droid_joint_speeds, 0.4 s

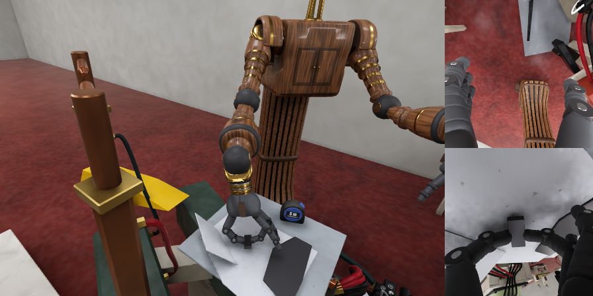R joints 51 19 34 -154 67 86, 767 -425 13, 38 13 -92, 21 95 22, 14, tips 0 -18 129, 23 77 145, 0 13 130, -23 78 145. L joints 48 0 55 0 -103 90, 699 237 65, 0 0 -100, 0 -100 0, 126, tips 0 76 145, 23 -74 147, 0 -74 147, -23 -74 147. Torso joints 891. Camera 1209 -582 553, -87 14 -48, 14 99 4

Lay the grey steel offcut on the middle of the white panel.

[0.01, 0.00, -0.03, 0.00, -0.02, -0.01, 1.00, 0.000, 0.000, 0.000, 0.000, 0.000, 0.000, 0.000, 0.000, 0.000, 0.000, 0.000, 0.000, 0.00, 0.00, 0.00, 0.00, 0.00, 0.00, 0.00, 0.000, 0.000, 0.000, 0.000, 0.000, 0.000, 0.000, 0.000, 0.000, 0.000, 0.000, 0.000, 0.000]
